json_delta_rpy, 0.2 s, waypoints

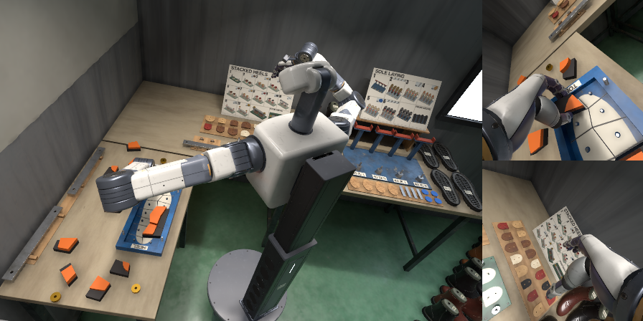R 538 -318 377, 0 0 -100, 100 0 0, 96, tips 15 -12 123, 21 106 124, 4 106 125, -13 107 122, -28 104 102. L 393 373 43, -1 4 -100, -80 59 4, 35, tips 15 -22 124, 24 -71 125, 6 -72 126, -10 -43 56, -22 -42 51. Camera -471 631 1066, 57 -46 -68, -50 -85 16

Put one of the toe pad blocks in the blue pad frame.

{"right": {"position": {"x": 0.2, "y": 0.3, "z": 0.0}}, "left": {"position": {"x": -0.4, "y": -0.1, "z": 2.6}, "grip": 0.19, "thumb": {"thumb_x": 0.6, "thumb_y": -16.4, "thumb_z": -3.0}, "index": {"index_x": -1.6, "index_y": 7.4, "index_z": -0.9}, "middle": {"middle_x": 0.3, "middle_y": 8.7, "middle_z": -2.4}, "ring": {"ring_x": -0.2, "ring_y": -0.4, "ring_z": -0.2}, "little": {"little_x": 0.5, "little_y": 0.0, "little_z": 0.0}}}
